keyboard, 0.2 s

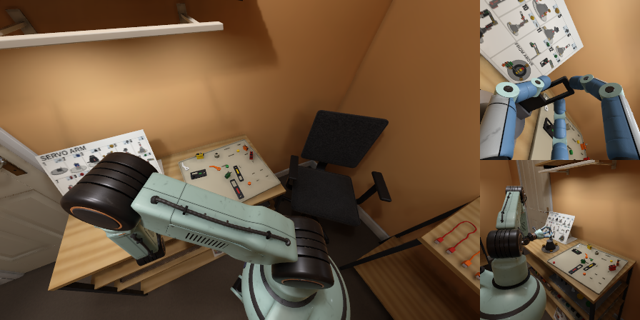R -392 574 357, -43 1 90, 78 -50 37, 31, tips 0 -23 147, 20 12 146, -21 12 147. Base. Head -48 48. Camera 1553, 0 74 67, 100 0 0

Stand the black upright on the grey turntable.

> i1 x15
